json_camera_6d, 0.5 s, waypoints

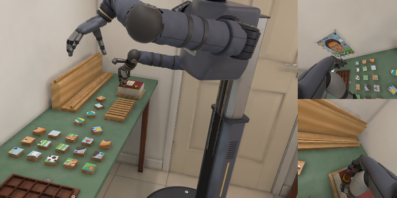R -154 -91 1614, -8 90 42, -46 -41 79, 20, tips 15 23 124, 16 71 125, 6 44 74, -10 41 66, -21 39 60. L -221 -171 1002, -8 90 42, 96 -4 26, 96, tips 15 12 123, 21 -106 124, 4 -106 125, -13 -107 122, -28 -104 102. Base. Camera 1470, 8 -90 -42
{"right": {"position": [-0.154, -0.091, 1.614], "rotation": [-0.884, 0.130, -0.450, -0.460, -0.413, 0.786], "gripper": 0.020, "thumb": [0.015, 0.023, 0.124], "index": [0.016, 0.071, 0.125], "middle": [0.006, 0.044, 0.074], "ring": [-0.010, 0.041, 0.066], "little": [-0.021, 0.039, 0.060]}, "left": {"position": [-0.221, -0.171, 1.002], "rotation": [-0.254, -0.429, 0.867, 0.964, -0.037, 0.264], "gripper": 0.096, "thumb": [0.015, 0.012, 0.123], "index": [0.021, -0.106, 0.124], "middle": [0.004, -0.106, 0.125], "ring": [-0.013, -0.107, 0.122], "little": [-0.028, -0.104, 0.102]}, "base": [0.000, 0.000, 0.000]}

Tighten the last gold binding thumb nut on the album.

{"right": {"position": [-0.154, -0.091, 1.614], "rotation": [-0.884, 0.129, -0.450, -0.460, -0.413, 0.786], "gripper": 0.011, "thumb": [0.015, 0.029, 0.124], "index": [0.015, 0.064, 0.126], "middle": [0.006, 0.044, 0.074], "ring": [-0.010, 0.041, 0.065], "little": [-0.021, 0.039, 0.060]}, "left": {"position": [-0.221, -0.171, 1.002], "rotation": [-0.254, -0.429, 0.867, 0.964, -0.037, 0.265], "gripper": 0.096, "thumb": [0.015, 0.012, 0.123], "index": [0.021, -0.106, 0.124], "middle": [0.004, -0.106, 0.125], "ring": [-0.013, -0.107, 0.122], "little": [-0.028, -0.104, 0.102]}, "base": [0.000, 0.000, 0.000]}
